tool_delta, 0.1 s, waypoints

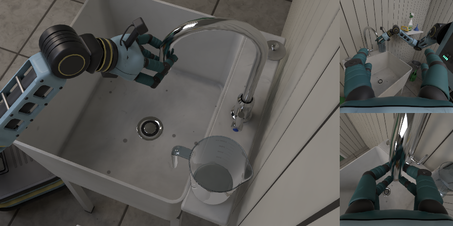R -17 643 440, 73 60 33, 41 0 -91, 2, tips 20 -9 130, 19 9 131, -19 13 129, -19 -15 132. L -385 500 797, 42 7 -90, -90 -8 -43, 112, tips 19 66 131, 19 -66 131, -19 -66 131, -19 66 131. Camera 1183, -1 89 45, 100 1 0

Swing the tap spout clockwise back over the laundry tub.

R500499499500502500610t499434496i500567495m500566495r500439494 L500501499500500500500
